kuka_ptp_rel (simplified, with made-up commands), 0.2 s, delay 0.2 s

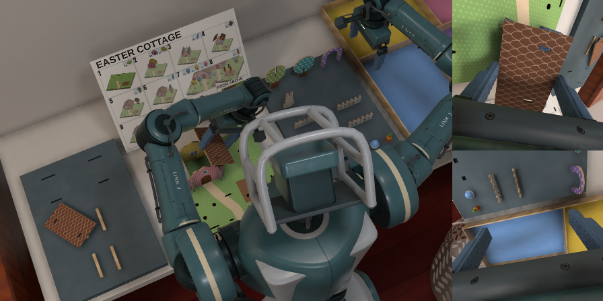R joints 108 70 -96 91 -83 101 -68, 450 -420 246, 0 0 -100, 100 0 0, 110. L joints 102 -4 -115 81 -79 102 -99, 421 36 128, -1 57 -82, -1 82 57, 78. Torso joints 380. Base. Camera -360 291 1614, 45 -16 -88, -41 -91 -4

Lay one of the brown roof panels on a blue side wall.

L: PTP_REL {A1 -0.06, A2 0.06, A3 -0.04, A4 0.06, A5 -0.07, A6 -0.06, A7 0.03}
L: GRIP(68.1)
